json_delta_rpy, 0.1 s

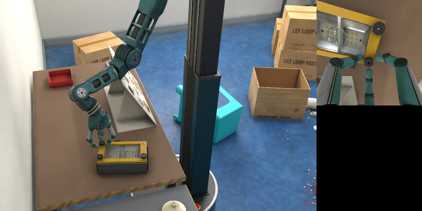R 404 262 99, -1 -1 -100, 88 -47 0, 40, tips 0 -28 152, 25 14 152, -25 14 153. Base. Camera 447 1442 1117, -19 -79 -58, -97 24 0

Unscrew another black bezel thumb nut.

{"arm": {"position": {"x": -0.3, "y": 0.0, "z": -0.5}, "rotation": {"roll": -0.2, "pitch": 0.2, "yaw": -4.4}}}
